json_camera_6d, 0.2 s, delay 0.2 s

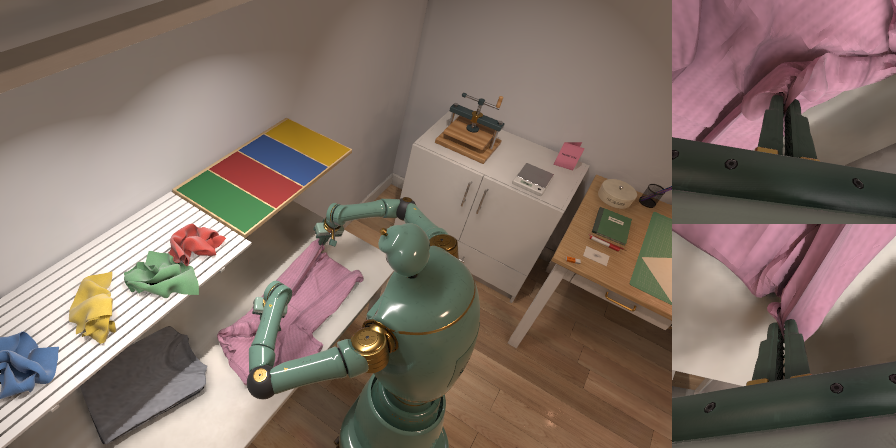R -58 75 1985, -31 54 78, -91 6 -41, 4. L -256 331 1692, -33 50 80, -94 -18 -28, 4. Base. Camera 2302, 8 -71 -70
{"right": {"position": [-0.058, 0.075, 1.985], "rotation": [0.272, 0.839, -0.472, -0.910, 0.065, -0.410], "gripper": 0.004}, "left": {"position": [-0.256, 0.331, 1.692], "rotation": [-0.003, 0.849, -0.528, -0.942, -0.179, -0.283], "gripper": 0.004}, "base": [0.000, 0.000, 0.000]}

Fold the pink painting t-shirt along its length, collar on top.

{"right": {"position": [-0.059, 0.073, 1.982], "rotation": [0.275, 0.846, -0.458, -0.906, 0.069, -0.417], "gripper": 0.003}, "left": {"position": [-0.257, 0.326, 1.692], "rotation": [0.015, 0.868, -0.495, -0.916, -0.186, -0.355], "gripper": 0.003}, "base": [0.000, 0.000, 0.000]}
